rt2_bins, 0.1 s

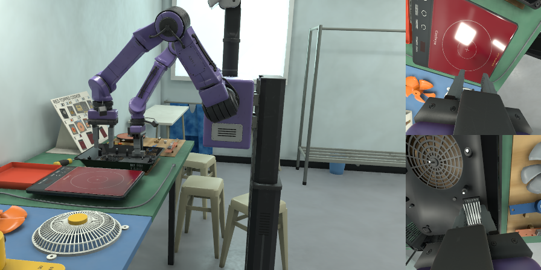R 465 -210 42, -5 7 -100, -1 -100 -7, 33. L 475 211 179, 0 0 -100, -99 -16 0, 40. Base. Camera 10 1438 510, 9 -97 -22, -99 -10 4

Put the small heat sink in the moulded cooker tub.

0 128 129 127 125 126 128 255 128 128 128 128 128 128 147 128 128 128
